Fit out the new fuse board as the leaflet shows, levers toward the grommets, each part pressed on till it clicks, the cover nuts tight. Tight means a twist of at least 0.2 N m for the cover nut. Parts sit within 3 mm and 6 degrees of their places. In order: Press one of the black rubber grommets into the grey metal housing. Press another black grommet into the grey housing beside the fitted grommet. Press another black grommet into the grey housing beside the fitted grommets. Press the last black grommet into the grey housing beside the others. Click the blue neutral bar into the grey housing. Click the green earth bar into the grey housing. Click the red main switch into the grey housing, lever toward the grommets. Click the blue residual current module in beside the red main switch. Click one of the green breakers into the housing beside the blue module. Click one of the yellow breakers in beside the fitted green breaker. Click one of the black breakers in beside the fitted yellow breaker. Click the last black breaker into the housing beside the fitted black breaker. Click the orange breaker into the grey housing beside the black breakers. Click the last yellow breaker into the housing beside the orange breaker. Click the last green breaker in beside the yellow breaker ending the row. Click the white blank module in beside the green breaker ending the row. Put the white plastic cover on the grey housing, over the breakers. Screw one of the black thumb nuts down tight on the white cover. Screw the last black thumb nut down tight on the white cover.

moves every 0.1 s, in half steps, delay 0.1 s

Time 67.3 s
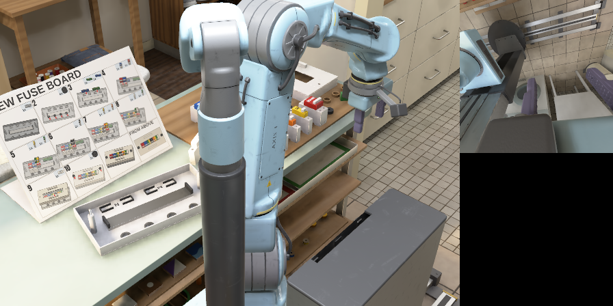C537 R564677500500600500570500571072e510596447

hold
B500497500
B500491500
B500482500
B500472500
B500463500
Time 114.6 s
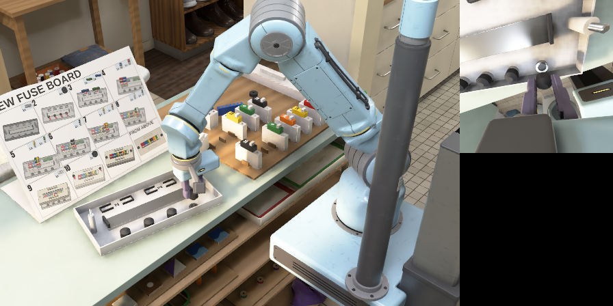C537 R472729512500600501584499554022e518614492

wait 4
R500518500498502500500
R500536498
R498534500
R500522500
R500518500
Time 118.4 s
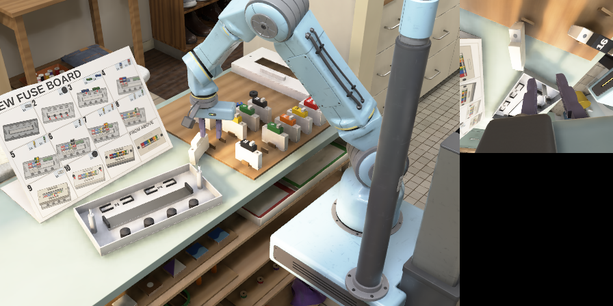C537 R482717559500600500597500478030e519612509

R525502607500548500500
R525500607500548500500
R525500609500550500500
R525502607500550500500
R525504607500550500500
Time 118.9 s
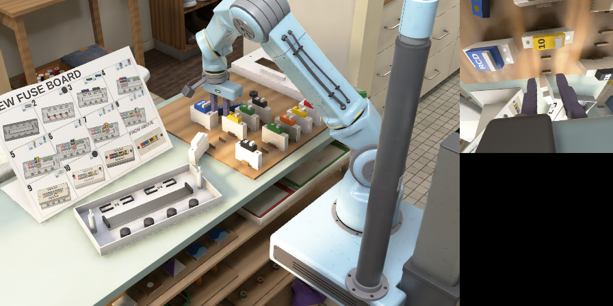C537 R489717589500600499576500436030e512620524

R525506609500550500500
R523510605502548500500
R521518597502544500500
R520528579500536500500
R513538555500524500500e486548543
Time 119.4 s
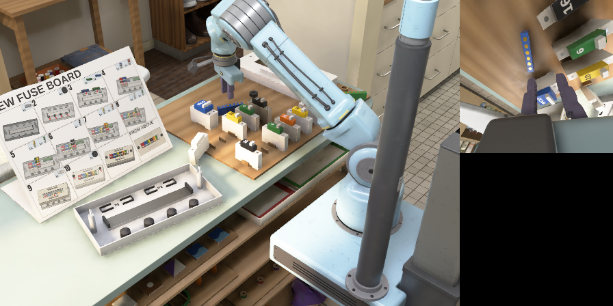C537 R495720617500600500541500409029e507633543

R507532528502514502500e487534523
R502516508e494514508
Re500502502
hold
hold
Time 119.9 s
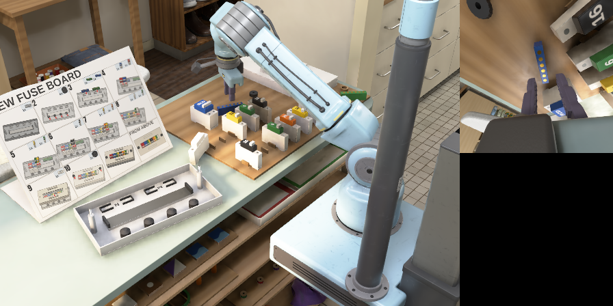C537 R496725622499600500532500405030e504640550

hold
R502522500500500498500
R502542498
R502544496
R504532494
R502518496
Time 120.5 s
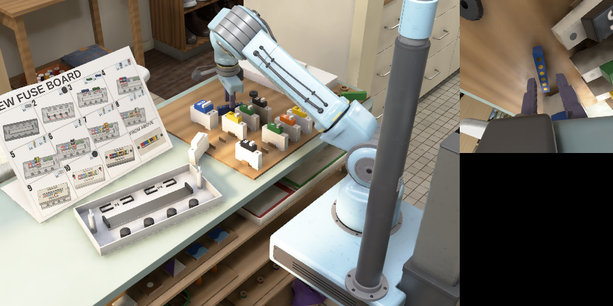C537 R496732622500600500532500405030e503643551

R500506498
hold
R500500500498500500471
hold
R500500500500500500500
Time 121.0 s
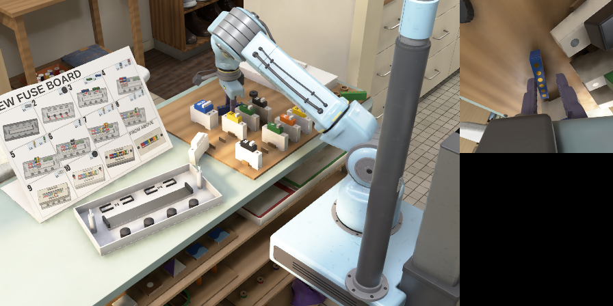C537 R497734621500600500532499405029e502644551

R500500500
hold
hold
hold
hold
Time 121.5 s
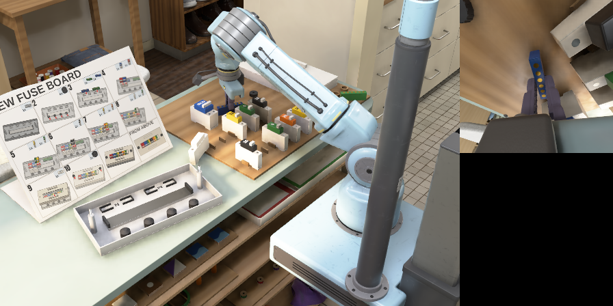C537 R497734622500600500532500405013e502644551

R500472500
R500444500
R498418496
R490406490
R472418463500498500500
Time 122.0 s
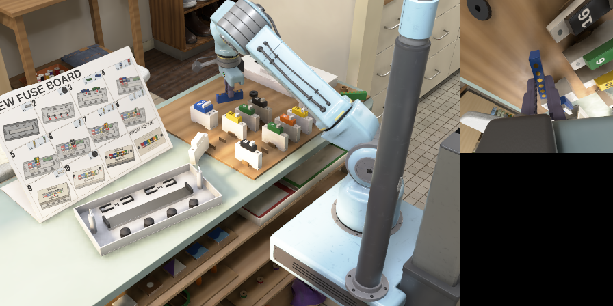C537 R496721621500600500532500405013e505639548

R455444436500496500500
R442470419500494500500
R438486413500494500500
R440496411500494500500
R438500409500494500500e481494427
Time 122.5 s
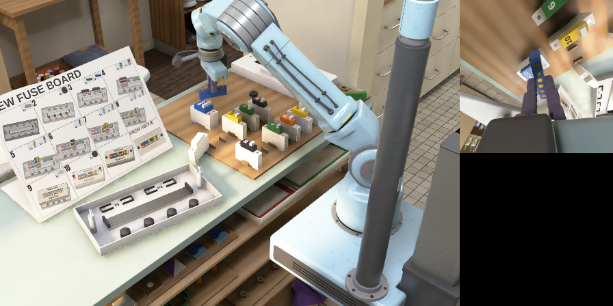C537 R483710602500600500536500407013e505629532

R436500409500494500500
R434500409500494500500
R438498411500494500500
R438500409500494500500
R436500409500494500500
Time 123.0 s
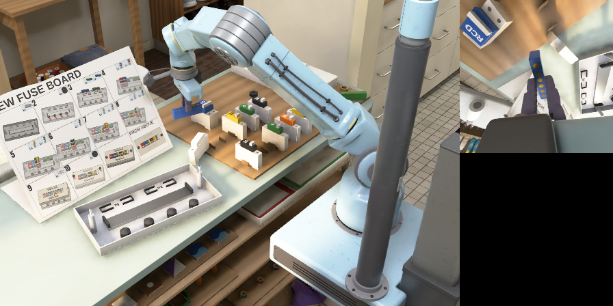C537 R466710577500600500541500409013e502628513

R438500411500494500500
R438500411498494502500
R436500409498494502500
R438500411500494500500
R438500409500494500500
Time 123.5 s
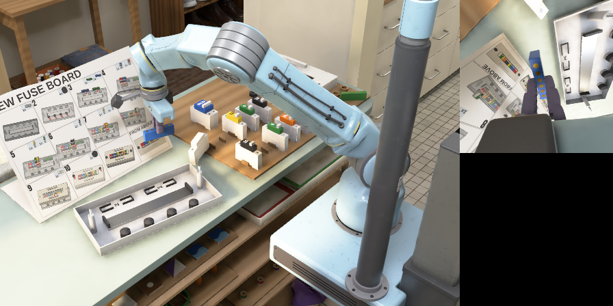C537 R449710553499600500546500411013e500630498

R438500409500494500500e488524449
R438502411500494500500
R438506411500494500500
R442512415500494502500
R451532428500494502500
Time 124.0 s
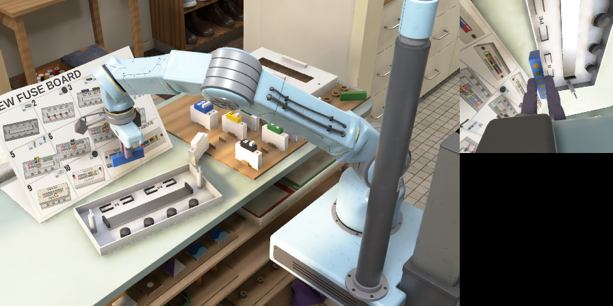C537 R433710528500600500551500414013e497636485

R463552444
R479564471
R494564492
R500552500
R500532502
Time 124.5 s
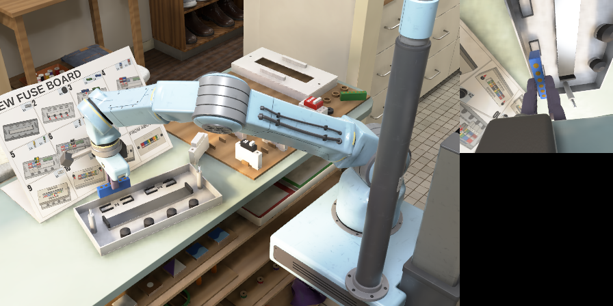C537 R426725519499600500553501415013e492646480

R502514502
hold
hold
hold
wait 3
R498516500500500498500
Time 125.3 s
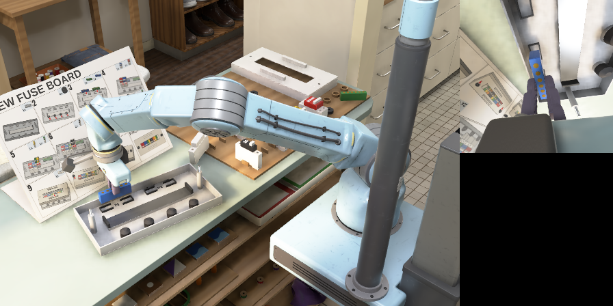C537 R426728519499600500553501415013e491648480

R498532502
R498532502500498498500
R500518502
R500508500500500500500
hold
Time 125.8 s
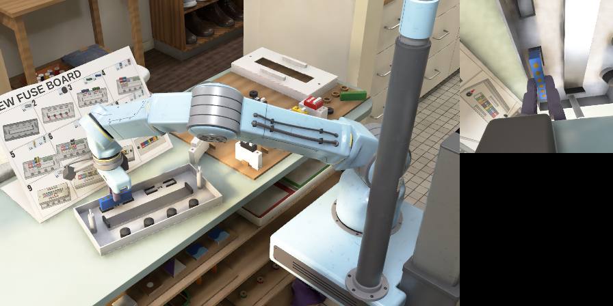C537 R426733519500600501554500416013e489651480

hold
hold
R502504498
hold
hold
R502500500
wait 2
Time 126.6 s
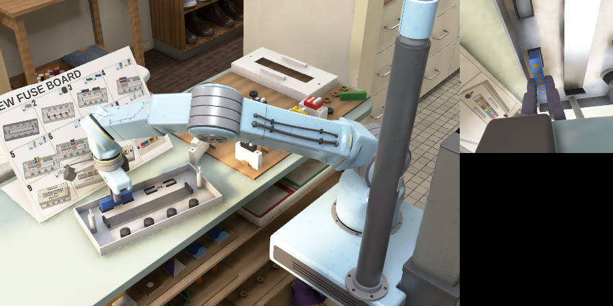C537 R426734519500600501553500415013e489651480

hold
hold
R502502500
R500506500
R500512500
R500512500
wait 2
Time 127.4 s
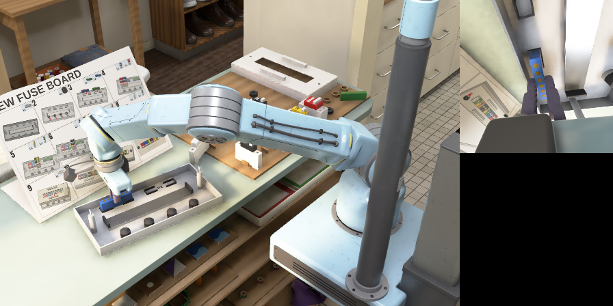C537 R426735519500600500553500415013e489652480

hold
R500502500
R500498500
R500496500
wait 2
R500496500500500500514
R500496500500500500511
R500498498
hold
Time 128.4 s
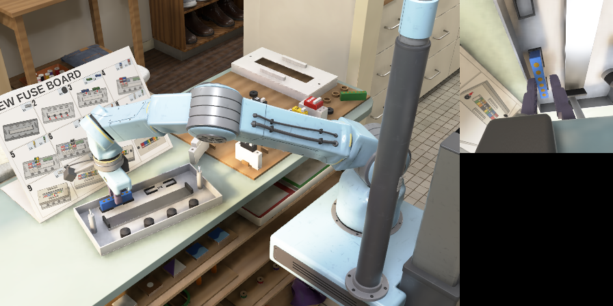C537 R426734519500600500553500415024e489651480

hold
R500500500
R500488500
R500464500
R504436504e516470499
R514420511
